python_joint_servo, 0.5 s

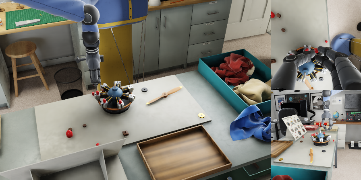R joints 110 51 -118 120 -74 6 -11, 637 -305 149, -4 -1 -100, -98 21 4, 1, tips 0 -13 176, 15 14 179, -15 8 176. Torso joints 731. Base. Camera 1808 -508 1014, -74 26 -62, 35 94 -1
arm.servo_j([1.926, 0.885, -2.067, 2.099, -1.299, 0.110, -0.186])
arm.gripper.move(0.001)
arm.move_thumb(0.000, -0.013, 0.176)
arm.move_index(0.015, 0.014, 0.179)
arm.move_middle(-0.015, 0.008, 0.176)
torso.move(0.731)
base.move(0.000, 0.000, 0.000)

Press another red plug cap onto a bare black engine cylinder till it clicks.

arm.servo_j([1.904, 0.802, -2.058, 2.144, -1.267, 0.110, -0.061])
arm.gripper.move(0.000)
arm.move_thumb(0.000, -0.009, 0.175)
arm.move_index(0.015, 0.009, 0.177)
